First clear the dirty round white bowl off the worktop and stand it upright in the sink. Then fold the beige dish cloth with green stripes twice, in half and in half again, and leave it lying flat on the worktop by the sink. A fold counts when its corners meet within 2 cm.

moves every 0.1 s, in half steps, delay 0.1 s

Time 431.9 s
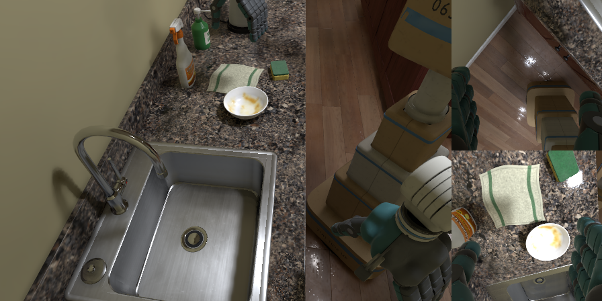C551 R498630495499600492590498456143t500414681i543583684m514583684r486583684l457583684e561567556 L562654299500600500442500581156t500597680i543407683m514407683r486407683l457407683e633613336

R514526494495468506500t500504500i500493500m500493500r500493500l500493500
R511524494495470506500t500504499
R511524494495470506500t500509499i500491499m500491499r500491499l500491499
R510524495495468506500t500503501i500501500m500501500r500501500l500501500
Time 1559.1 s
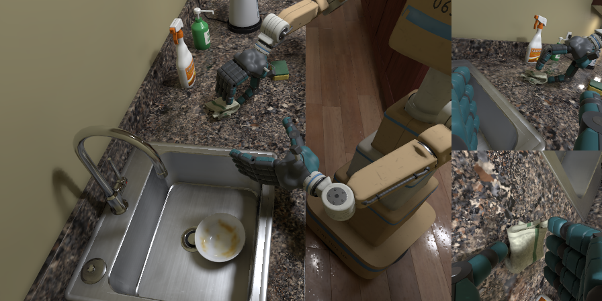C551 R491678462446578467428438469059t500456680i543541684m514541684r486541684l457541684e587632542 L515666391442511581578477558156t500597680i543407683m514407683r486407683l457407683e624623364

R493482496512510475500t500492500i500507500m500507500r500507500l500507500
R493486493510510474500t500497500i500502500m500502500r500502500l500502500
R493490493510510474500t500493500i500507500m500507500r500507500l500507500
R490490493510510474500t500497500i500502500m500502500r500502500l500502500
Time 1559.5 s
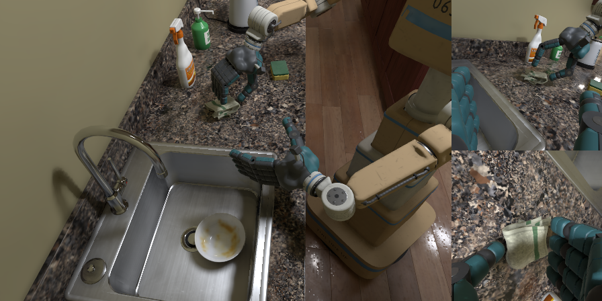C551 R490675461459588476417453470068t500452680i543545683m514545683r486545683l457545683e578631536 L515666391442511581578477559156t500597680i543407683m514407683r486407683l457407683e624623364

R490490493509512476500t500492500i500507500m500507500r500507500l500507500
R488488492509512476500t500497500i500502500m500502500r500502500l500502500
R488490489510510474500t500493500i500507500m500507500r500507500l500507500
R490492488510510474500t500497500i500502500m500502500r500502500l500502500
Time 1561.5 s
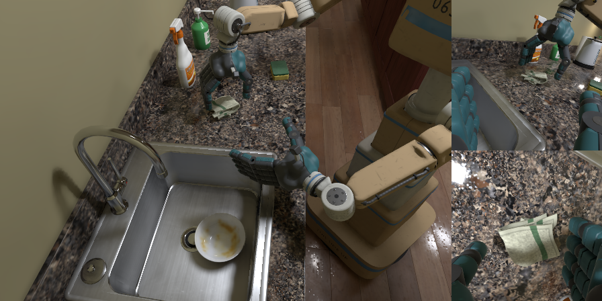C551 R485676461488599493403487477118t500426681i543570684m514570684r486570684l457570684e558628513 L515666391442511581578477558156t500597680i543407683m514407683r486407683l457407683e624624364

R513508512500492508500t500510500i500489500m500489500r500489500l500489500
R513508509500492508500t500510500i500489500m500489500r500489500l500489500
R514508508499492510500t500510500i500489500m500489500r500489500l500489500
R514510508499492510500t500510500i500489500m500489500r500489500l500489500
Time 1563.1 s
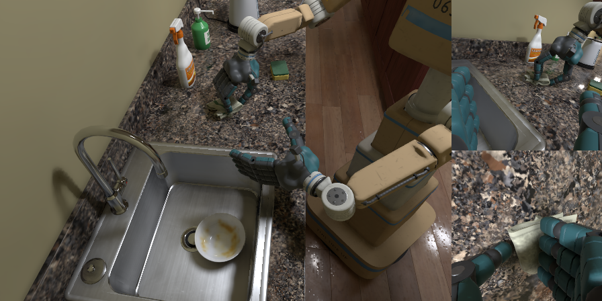C551 R491686465471595489410469468040t500464680i543530683m514530683r486530683l457530683e574635525 L515666391442511581578477558156t500597680i543407683m514407683r486407683l457407683e624623364

Rt500515496i500493498m500493498r500493498l500493498
Rt500512497i500494499m500494499r500494499l500494499
Rt500505500i500497500m500497500r500497500l500497500
Rt500497502
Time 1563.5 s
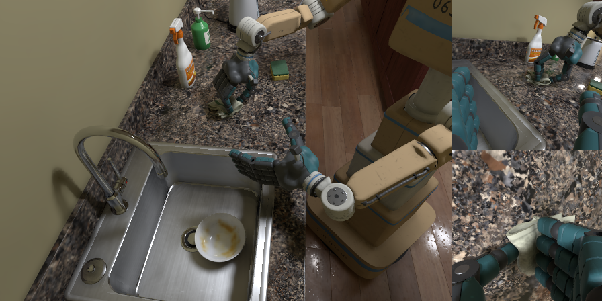C551 R491687465472596490410471468024t500475677i543525682m514525682r486525682l457525682e573635524 L515666391442511581578477558156t500597680i543407683m514407683r486407683l457407683e624623364

Rt500494503i500500501m500500501r500500501l500500501
hold
R501498501501500499500
R500500500503500494500i500501500m500501500r500501500l500501500
R501500499502500491500t500497500i500503500m500503500r500503500l500503500
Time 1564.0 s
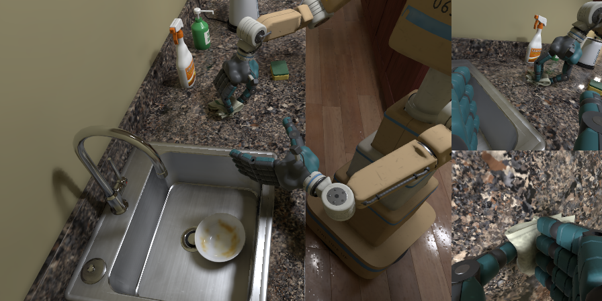C551 R491686465473596490410471468029t500471680i543525683m514525683r486525683l457525683e573635524 L515666391442511581578477558156t500597680i543407683m514407683r486407683l457407683e624623364

R503500500503500494500t500497500i500504500m500504500r500504500l500504500
hold
R503498500501500499500i500503501m500503501r500503501
hold
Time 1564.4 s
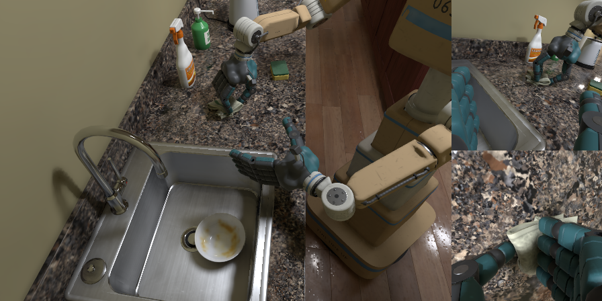C551 R491687465476597491409475467034t500468680i543528683m514528683r486528683l457528683e571635522 L515666391442511581578477558156t500597680i543407683m514407683r486407683l457407683e624623364

Ri500502501m500502501r500502501
hold
hold
R504500501500500503500t500502500i500499500m500499500r500499500l500499500
R506500500i500497500m500497500r500497500l500497500
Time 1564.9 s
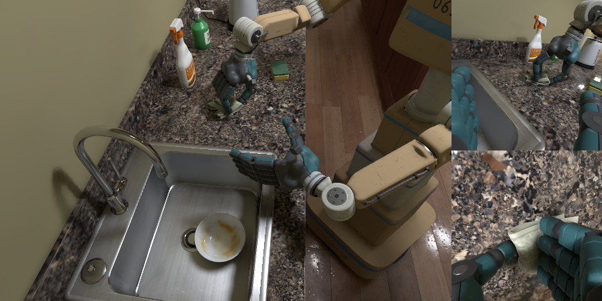C551 R491687465476597491409475467036t500468680i543529683m514529683r486529683l457529683e571635522 L515666391442511581578477558156t500597680i543407683m514407683r486407683l457407683e624623364

R507500501i500499500m500499500r500499500l500499500
R507500501t500507498i500497499m500497499r500497499l500497499
R507500501500502497500t500504501i500496500m500496500r500496500l500496500
R509500502t500503500i500498500m500498500r500498500l500498500
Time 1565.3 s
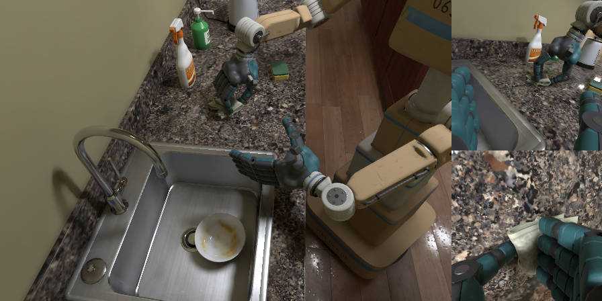C551 R492687465475596491409474468029t500472679i543527683m514527683r486527683l457527683e572635523 L515666391442511581578477558156t500597680i543407683m514407683r486407683l457407683e624623364

R509500502500500500500t500509497i500495499m500495499r500495499l500495499
R509500502500500503500t500518494i500491498m500491498r500491498l500491498
R510500504499500504500t500519493i500490497m500490497r500490497l500490497
R510500504499500504500i500492498m500492498r500492498l500492498
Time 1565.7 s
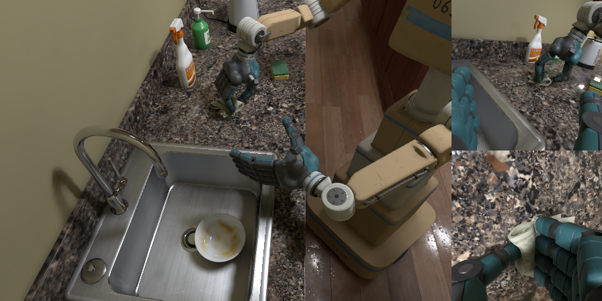C551 R492687465474596490409472468015t500481677i543522682m514522682r486522682l457522682e573635524 L515666391442511581578477558156t500597680i543407683m514407683r486407683l457407683e624623364

R510500504499500504500t500510497i500493499m500493499r500493499l500493499
R509500502499500504500t500506498
Ri500495499m500495499r500495499l500495499
Rt500505499
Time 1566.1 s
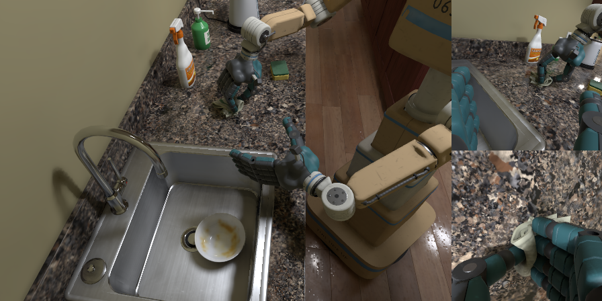C551 R494687466470595489411468468006t500486676i543518682m514518682r486518682l457518682e576636527 L515666391442511581578477558156t500597680i543407683m514407683r486407683l457407683e624623364

Rt500503500i500497500m500497500r500497500l500497500
Rt500506499i500495499m500495499r500495499l500495499
hold
Rt500511496i500493498m500493498r500493498l500493498
Rl500493498
Rt500511496i500492498m500492498r500492498l500492498
hold
Rt500512495
Ri500492497m500492497r500492497l500492497
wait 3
R504494501
R504486501
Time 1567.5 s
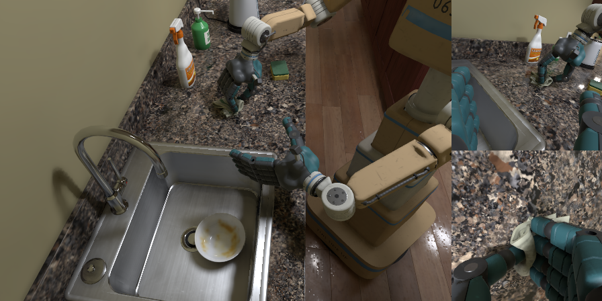C551 R494687466470595489411468468005t500486677i543517683m514517683r486517683l457517683e576636527 L515666391442511581578477558156t500597680i543407683m514407683r486407683l457407683e624623364

R503472500
R500460497
R495452493499502499500
R494450495
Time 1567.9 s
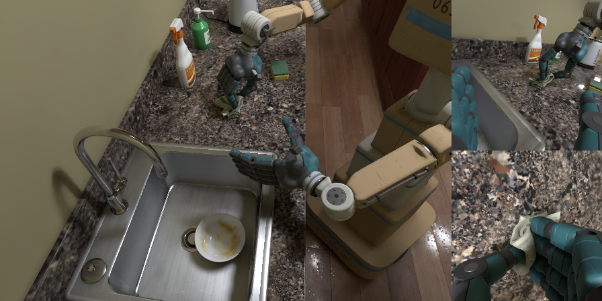C551 R493681466471595489410469469004t500486677i543516683m514516683r486516683l457516683e574634528 L515666391442511581578477558156t500597680i543407683m514407683r486407683l457407683e624623364

R494450495496502502500
R494450492496500504500
R491448489496500507500
R490448488495500509500
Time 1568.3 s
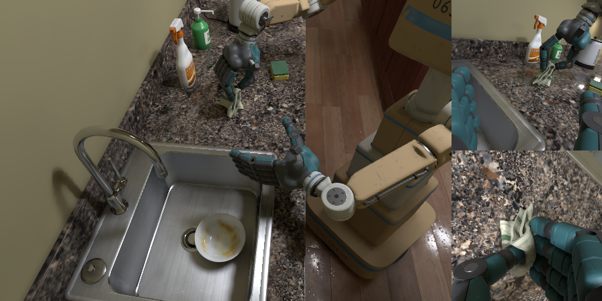C551 R491671464469594487411466470004t500486677i543516683m514516683r486516683l457516683e569629530 L515666391442511581578477558156t500597680i543407683m514407683r486407683l457407683e624623364

R484450485493500510500
R480454484493500510500
R478462482493498510500
R477470484493498510500
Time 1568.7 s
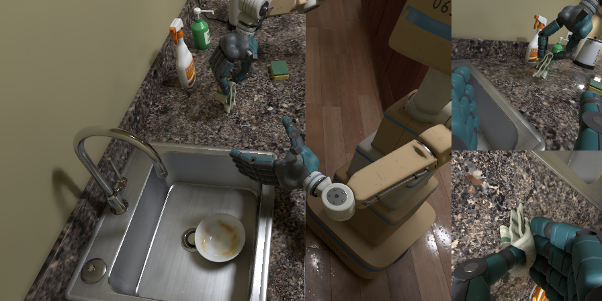C551 R486660460462591482414458472004t500486676i543516683m514516683r486516683l457516683e565624531 L515666391442511581578477558156t500597680i543407683m514407683r486407683l457407683e624623364

R474478481493496510500
R472482477492496512500
R469488474492496512500
R466490472493494513500
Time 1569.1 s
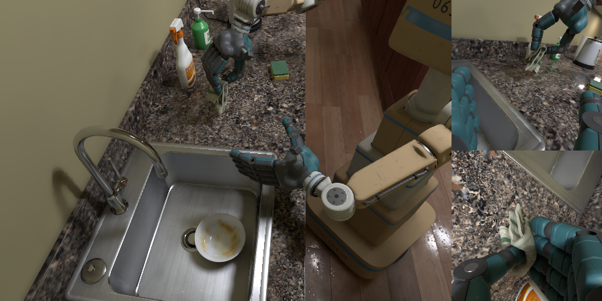C551 R479657455456586476418450472004t500487676i543516683m514516683r486516683l457516683e563624529 L515666391442511581578477558156t500597680i543407683m514407683r486407683l457407683e624623364

R463488469493494513500
R463488469493496513500
R463494469493496513500
R466496469493496510500
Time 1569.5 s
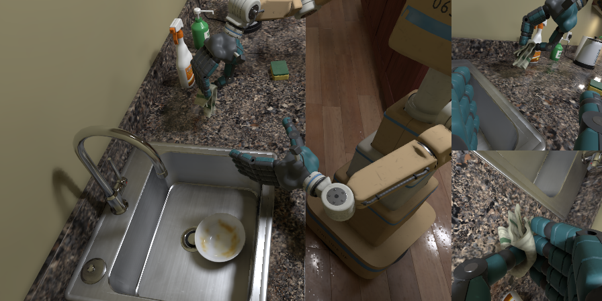C551 R471656449450582471423443471004t500487676i543516683m514516683r486516683l457516683e562625524 L515666391442511581578477558156t500597680i543407683m514407683r486407683l457407683e624623364

R468500470493496510500
R468504470495496512500
R471508476496498510500
R478506480495498509500
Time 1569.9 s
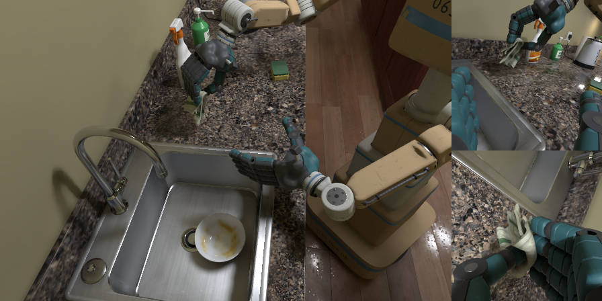C551 R463657443446577466428437471004t500487676i543516683m514516683r486516683l457516683e560628518 L515666391442511581578477559156t500597680i543407683m514407683r486407683l457407683e624624364

R485504486
R491502492497498506500
R497498494
R501498499499500501500
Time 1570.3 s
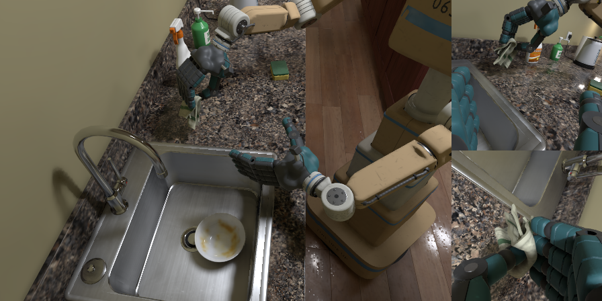C551 R459659440444574464431434472004t500487676i543516683m514516683r486516683l457516683e560629514 L515666391442511581578477558156t500597680i543407683m514407683r486407683l457407683e624624364

hold
hold
hold
R506500500500500503500
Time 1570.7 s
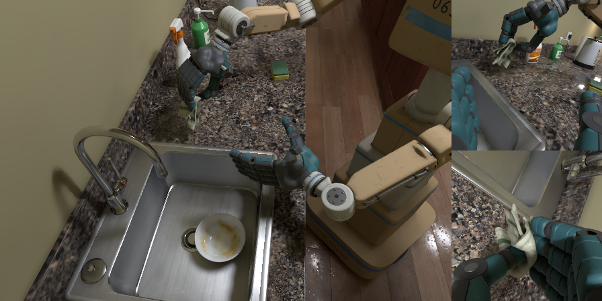C551 R459659440444574464431434472004t500487676i543516683m514516683r486516683l457516683e560629514 L515666391442511581578477558156t500597680i543407683m514407683r486407683l457407683e624624364

R507506501
R510514504499498504500
R510518507497498506500
R513522509498498509500
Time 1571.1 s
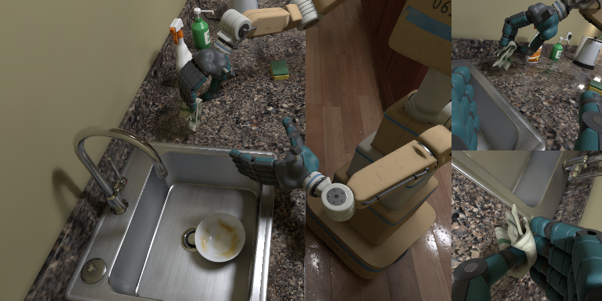C551 R459662440442573463432432472004t500487676i543516683m514516683r486516683l457516683e562631514 L515666391442511581578477558156t500597680i543407683m514407683r486407683l457407683e624624364

R514522508498498509500
R517522508498498509500
R519518509499498507500
R522514512499498504500
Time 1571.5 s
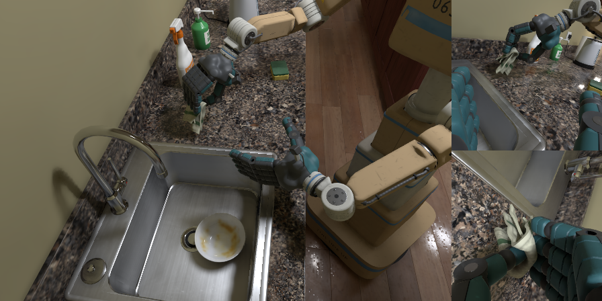C551 R462668442439569461437428472004t500487676i543516683m514516683r486516683l457516683e568634518 L515666391442511581578477558156t500597680i543407683m514407683r486407683l457407683e624624364

R523508513
R526508516500500503500
R528508517
R530508514499498501500
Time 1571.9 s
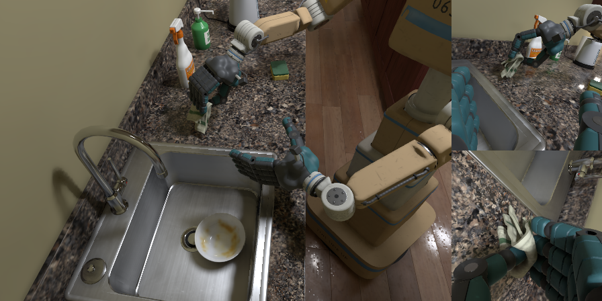C551 R467671445438567461438427472004t500487676i543516683m514516683r486516683l457516683e573636522 L515666391442511581578477558156t500597680i543407683m514407683r486407683l457407683e624623364

R530508514
R529508516
R528512517501500501500
R526510516
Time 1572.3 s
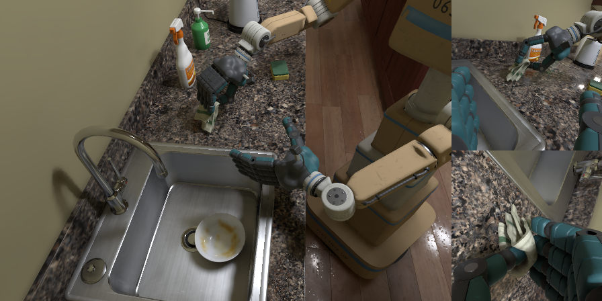C551 R473673449438567460439426472004t500487676i543516683m514516683r486516683l457516683e578637527 L515666391442511581578477558156t500597680i543407683m514407683r486407683l457407683e624623364

R526510516
R528508517
R526510519500498500500
R528510517
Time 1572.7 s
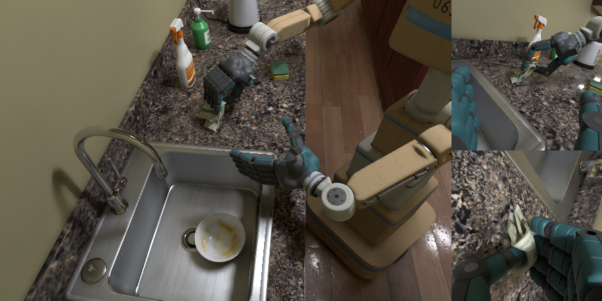C551 R478677453437567460439426472004t500487676i543516683m514516683r486516683l457516683e584637532 L515666391442511581578477558156t500597680i543407683m514407683r486407683l457407683e624623364

R526512516 L509492502
R526512516501500501500
R526512516
R526512513
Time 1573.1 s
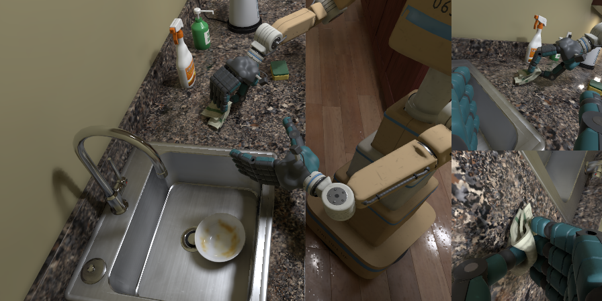C551 R484680456437567460439426471004t500487676i543516683m514516683r486516683l457516683e590637536 L515666391442511581578477558156t500597680i543407683m514407683r486407683l457407683e624624364

R525514512501498499500
R523512513
R523510513
R523508513
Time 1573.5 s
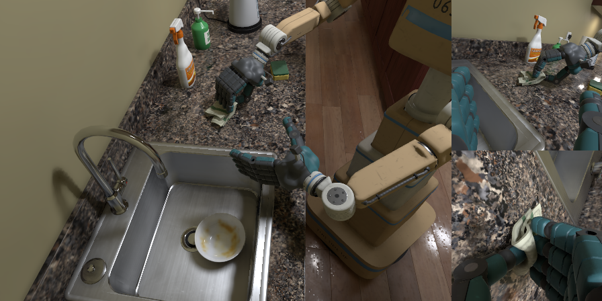C551 R488683459438568460439427470004t500487676i543516683m514516683r486516683l457516683e593637538 L515666391442511581578477558156t500597680i543407683m514407683r486407683l457407683e624623364

R520506511501500501500
R514504508
R512502505
R507498501
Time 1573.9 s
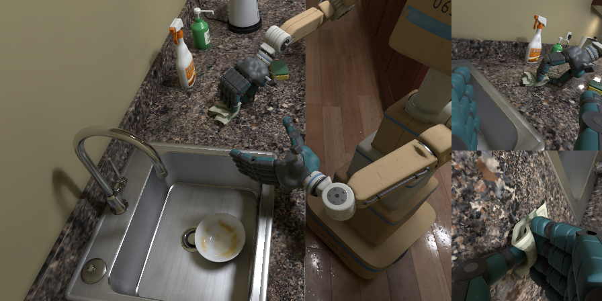C551 R491685461438568460439427470004t500487676i543516683m514516683r486516683l457516683e597638540 L515666391442511581578477558156t500597680i543407683m514407683r486407683l457407683e624623364

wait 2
R503494500t500510497i500493498m500493498r500493498l500493498
R504492501t500509497i500494498l500494498
R506492500t500505499i500495498m500495498r500495498l500496498
R504490498t500496502i500501499m500501499r500501499l500501499
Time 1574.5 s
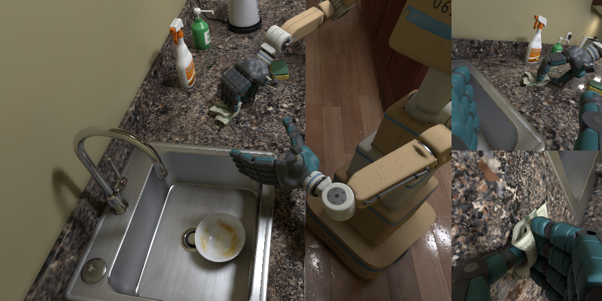C551 R491685461438568460439427470004t500487676i543517683m514517683r486517683l457517683e597637540 L515666391442511581578477558156t500597680i543407683m514407683r486407683l457407683e624623364

R503490500t500487504i500506500m500506500r500506500l500507500
R504488501t500489504i500503500m500504500r500504500l500503500
R507488504t500483503i500507500m500509500r500509500l500507500
R507488504t500489502i500502500m500504500r500503500l500502500
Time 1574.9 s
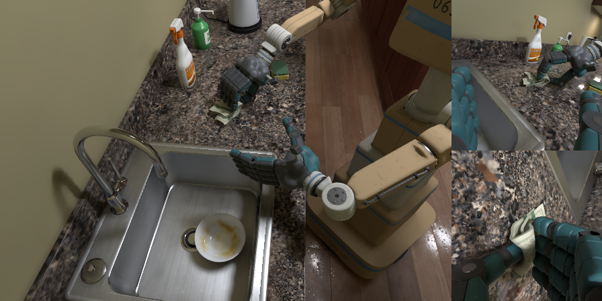C551 R492684461438568460439427470016t500479679i543521683m514521683r486521683l457521683e597637541 L515666391442511581578477558156t500597680i543407683m514407683r486407683l457407683e624623364

R507488504t500490500i500507500m500507500r500507500l500507500
R509486502t500489500i500510500m500510500r500510500l500510500
Rt500490499i500511500m500511500r500511500l500511500
R504494501t500493500
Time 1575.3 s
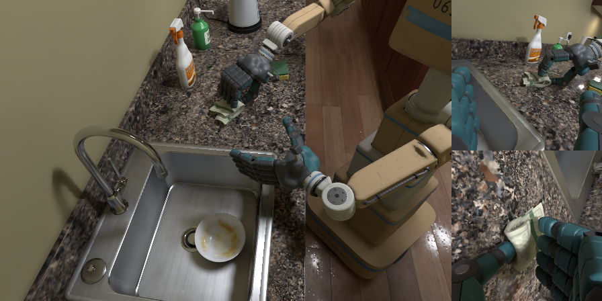C551 R493682462438568460439427470035t500468680i543528683m514528683r486528683l457528683e597635543 L515666391442511581578477558156t500597680i543407683m514407683r486407683l457407683e624623364

hold
hold
hold
R501492501501502496500t500497500i500502500m500502500r500502500l500502500
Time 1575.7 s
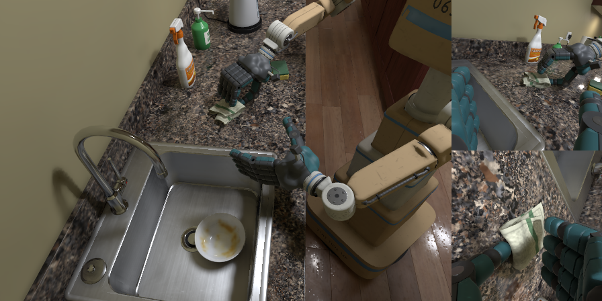C551 R493682462438568460439427470049t500462680i543536683m514536683r486536683l457536683e597635543 L515666391442511581578477558156t500597680i543407683m514407683r486407683l457407683e624623364

R500488503502502491500i500503500m500503500r500503500l500503500
R497482500507504487500t500493500i500506500m500506500r500506500l500506500
R496480499508508483500t500497500i500502500m500502500r500502500l500502500 L507494501
R493478496509510478500t500493500i500507500m500507500r500507500l500507500
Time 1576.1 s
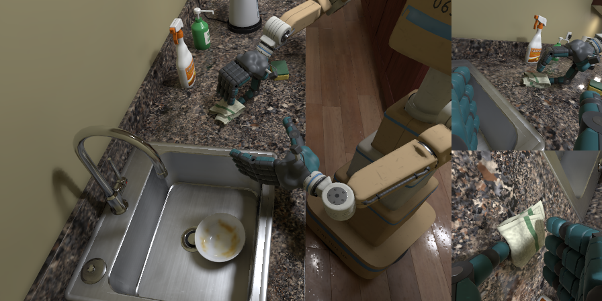C551 R492680463442573464433432469056t500458680i543540683m514540683r486540683l457540683e593633544 L515666391442511581578477558156t500597680i543407683m514407683r486407683l457407683e624623364

R494478497509510476500t500497500i500502500m500502500r500502500l500502500
R493478496510510474500t500492500i500507500m500507500r500507500l500507500
R491478495510510474500t500497500i500502500m500502500r500502500l500502500
R491478492510510474500t500492500i500507500m500507500r500507500l500507500
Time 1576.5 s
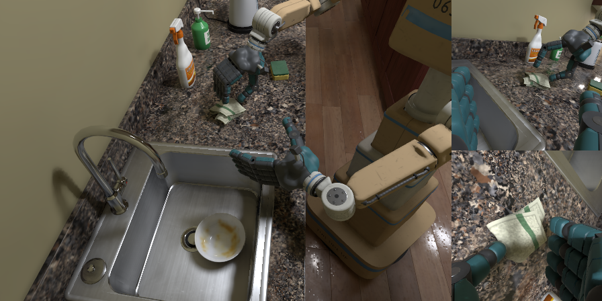C551 R490676462456586475418450472067t500452680i543545683m514545683r486545683l457545683e578630537 L515666391442511581578477559156t500597680i543407683m514407683r486407683l457407683e624623364

R491480492510510474500t500497500i500502500m500502500r500502500l500502500
R490480491510510474500t500492500i500507500m500507500r500507500l500507500
R488482489510510474500t500497500i500502500m500502500r500502500l500502500
R487484488510510474500t500492500i500507500m500507500r500507500l500507500
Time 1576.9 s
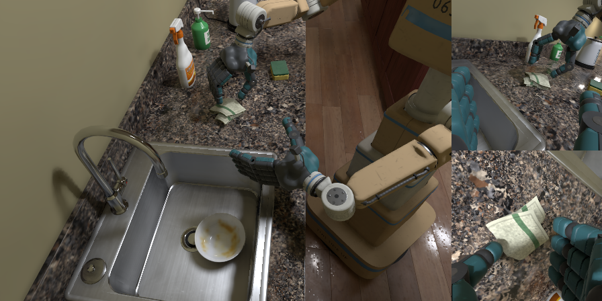C551 R488673461470594483409467475076t500448680i543549683m514549683r486549683l457549683e569629529 L515666391442511581578477559156t500597680i543407683m514407683r486407683l457407683e624623364

R487486488512510475500t500497500i500502500m500502500r500502500l500502500
R490486488509508478500t500493500i500507500m500507500r500507500l500507500
R491488489508508483500t500497500i500502500m500502500r500502500l500502500
R493490493507506487500t500493500i500507500m500507500r500507500l500507500
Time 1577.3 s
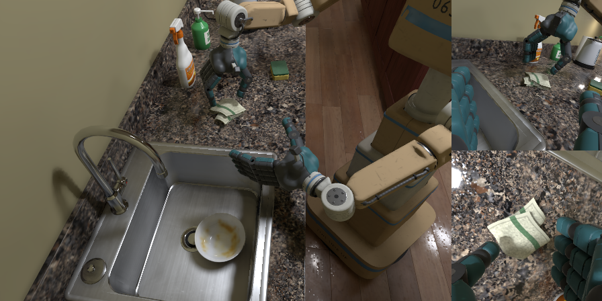C551 R485671458487599491403486479086t500443680i543554683m514554683r486554683l457554683e558627515 L514666391442511581578477559156t500597680i543407683m514407683r486407683l457407683e624623364

R495492493504504490500t500488500i500511500m500511500r500511500l500511500
Rt500484500i500516500m500516500r500516500l500516500
Rt500481500i500516500m500516500r500516500l500516500
Rt500481500i500513500m500513500r500513500l500513500
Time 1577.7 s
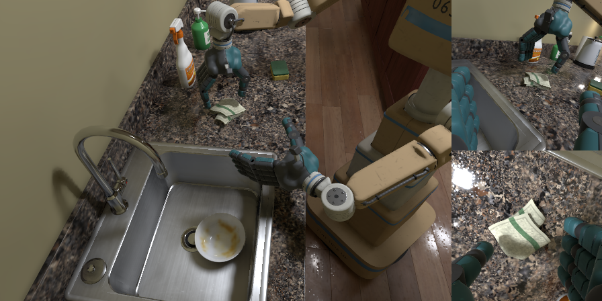C551 R484670457494600493402493482109t500432681i543567684m514567684r486567684l457567684e554625508 L514666391442511581578477558156t500597680i543407683m514407683r486407683l457407683e624624364

Rt500482500i500515500m500515500r500515500l500515500
Ri500513500m500513500r500513500l500513500
Rt500492500
hold
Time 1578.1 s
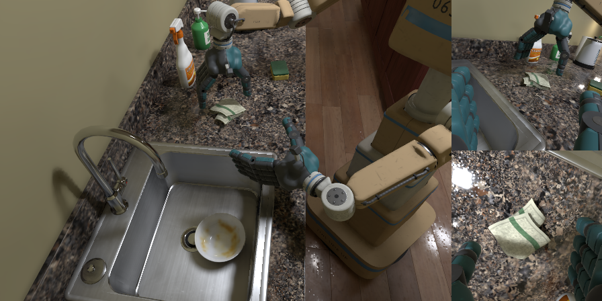C551 R484670457493600493402492482145t500413681i543584684m514584684r486584684l457584684e554625509 L515666391442511581578477558156t500597680i543407683m514407683r486407683l457407683e624624364

R503494500t500498500
hold
hold
hold
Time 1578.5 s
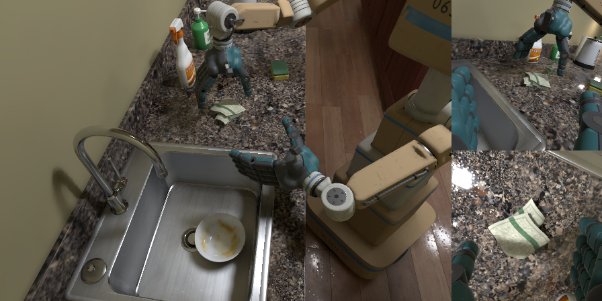C551 R483670457493600493402492482150t500411681i543587683m514587683r486587683l457587683e554625508 L515666391442511581578477558156t500597680i543407683m514407683r486407683l457407683e624624364

hold
hold
hold
